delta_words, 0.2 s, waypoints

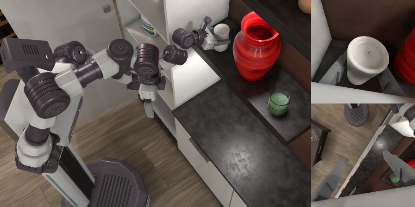R -112 1161 664, 0 100 0, 19 0 98, 104. L 173 1428 1124, 80 47 38, 43 0 -90, 64. Camera 2037, -8 87 49, 100 9 0

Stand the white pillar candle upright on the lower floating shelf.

R right 0 tipaway 0 L left 1 down 3 tipaway 0 close 9
